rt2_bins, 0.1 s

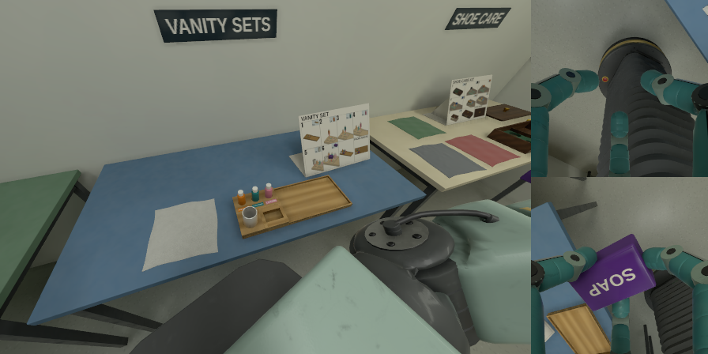R -106 -787 345, -3 -13 -99, -34 93 -11, 48, tips 0 -31 146, 26 16 146, -28 18 146. L 365 302 278, 0 0 -100, 83 -55 0, 43, tips 0 30 147, 25 -15 147, -26 -15 147. Base. Camera 86 -49 640, 56 -44 -70, -61 -79 0

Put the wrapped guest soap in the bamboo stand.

0 128 128 128 128 128 128 196 128 128 128 128 128 128 128 128 128 128 128 128 128 128 128 176 128 128 128 128 128 128 128 128 128 141 143 119
